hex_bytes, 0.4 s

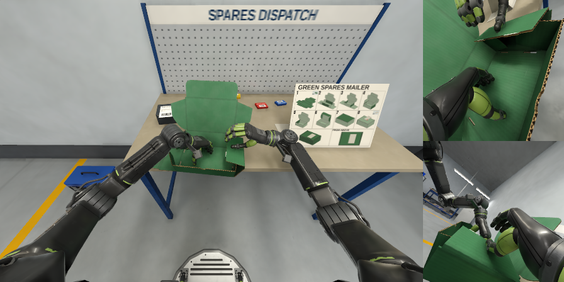R 79 409 396, -85 53 3, -53 -85 1, 33, tips 15 26 123, 21 75 125, 4 74 125, -12 75 122, -27 77 109. L -41 515 410, 1 100 1, -71 1 -70, 81, tips 15 2 124, 21 -94 126, 4 -93 125, -12 -95 122, -27 -94 108. Base. Head 0 45. Camera 532, 0 71 71, 100 0 0

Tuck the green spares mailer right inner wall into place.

7FA8887A58008008006E37FC7C880480080080080080080080080080080080080080080080080080080051A7FB7C38098018298007FF8227FC800800800800800800800800800800800
